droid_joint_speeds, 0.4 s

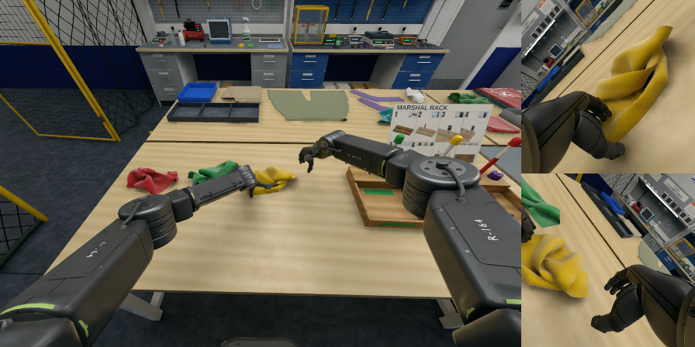R joints 82 25 -105 50 -90 34 -170, 709 -184 103, 0 0 -100, 95 32 0, 45, tips 13 11 105, 18 68 106, 4 69 105, -11 70 103, -24 70 92. L joints 62 9 -86 53 34 -51 61, 656 36 13, 0 0 -100, -100 2 0, 46, tips 13 -10 105, 18 -69 105, 3 -69 105, -11 -69 102, -23 -71 92. Torso joints 763. Base. Head 0 45. Camera 137 -1 635, 70 0 -71, 0 -100 0

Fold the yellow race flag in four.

[0.00, -0.01, 0.00, -0.01, 0.01, 0.00, -0.01, 0.43, 0.000, 0.000, 0.000, 0.000, 0.000, 0.000, 0.000, 0.000, 0.000, 0.000, 0.000, 0.000, 0.000, 0.000, 0.000, -0.01, -0.01, 0.00, -0.04, -0.01, 0.02, -0.01, 0.46, 0.000, -0.009, 0.000, 0.000, 0.006, 0.000, 0.000, 0.003, -0.001, 0.000, 0.015, 0.000, 0.000, 0.013, 0.000, 0.000, 0.000, 0.000, 0.000, 0.00, 0.00]
